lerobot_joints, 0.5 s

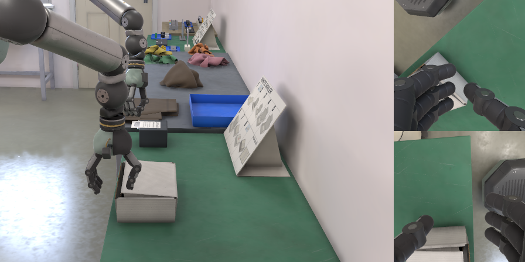R joints 102 50 -123 114 -65 -3 -29, 459 -273 197, 0 0 -100, -100 0 0, 59, tips 0 -39 145, 23 38 146, 0 38 146, -23 37 146. L joints 104 59 -126 107 -50 14 2, 486 268 207, 0 -34 -94, 71 66 -24, 9, tips 0 14 145, 23 -13 147, 0 -12 146, -23 -13 147. Torso joints 839. Base. Camera 567 -1405 758, 8 93 -35, 100 -7 4
{"right_j1.pos": 101.9, "right_j2.pos": 50.0, "right_j3.pos": -122.8, "right_j4.pos": 114.1, "right_j5.pos": -65.3, "right_j6.pos": -2.7, "right_j7.pos": -28.5, "right_grip.pos": 47, "right_thumb_x.pos": 0.0, "right_thumb_y.pos": -39.4, "right_thumb_z.pos": 144.7, "right_index_x.pos": 23.0, "right_index_y.pos": 38.1, "right_index_z.pos": 146.4, "right_middle_x.pos": 0.0, "right_middle_y.pos": 37.6, "right_middle_z.pos": 146.4, "right_ring_x.pos": -23.0, "right_ring_y.pos": 37.4, "right_ring_z.pos": 146.5, "left_j1.pos": 103.5, "left_j2.pos": 59.1, "left_j3.pos": -126.0, "left_j4.pos": 106.7, "left_j5.pos": -50.2, "left_j6.pos": 13.8, "left_j7.pos": 2.1, "left_grip.pos": 7, "left_thumb_x.pos": 0.0, "left_thumb_y.pos": 14.4, "left_thumb_z.pos": 144.7, "left_index_x.pos": 23.0, "left_index_y.pos": -13.0, "left_index_z.pos": 146.6, "left_middle_x.pos": 0.0, "left_middle_y.pos": -12.3, "left_middle_z.pos": 146.2, "left_ring_x.pos": -23.0, "left_ring_y.pos": -12.9, "left_ring_z.pos": 146.7, "t1.pos": 838.6, "forward.pos": 0.0, "left.pos": 0.0, "turn_left.pos": 0.0}

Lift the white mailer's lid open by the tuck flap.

{"right_j1.pos": 98.9, "right_j2.pos": 42.5, "right_j3.pos": -120.3, "right_j4.pos": 112.3, "right_j5.pos": -64.8, "right_j6.pos": -4.1, "right_j7.pos": -22.5, "right_grip.pos": 47, "right_thumb_x.pos": 0.0, "right_thumb_y.pos": -39.0, "right_thumb_z.pos": 144.8, "right_index_x.pos": 23.0, "right_index_y.pos": 38.6, "right_index_z.pos": 146.8, "right_middle_x.pos": 0.0, "right_middle_y.pos": 37.8, "right_middle_z.pos": 146.2, "right_ring_x.pos": -23.0, "right_ring_y.pos": 38.2, "right_ring_z.pos": 146.5, "left_j1.pos": 103.5, "left_j2.pos": 59.1, "left_j3.pos": -126.0, "left_j4.pos": 106.6, "left_j5.pos": -50.2, "left_j6.pos": 13.9, "left_j7.pos": 2.0, "left_grip.pos": 7, "left_thumb_x.pos": 0.0, "left_thumb_y.pos": 14.4, "left_thumb_z.pos": 144.8, "left_index_x.pos": 23.0, "left_index_y.pos": -13.1, "left_index_z.pos": 146.5, "left_middle_x.pos": 0.0, "left_middle_y.pos": -11.8, "left_middle_z.pos": 146.3, "left_ring_x.pos": -23.0, "left_ring_y.pos": -13.2, "left_ring_z.pos": 146.8, "t1.pos": 838.6, "forward.pos": 0.0, "left.pos": 0.0, "turn_left.pos": 0.0}
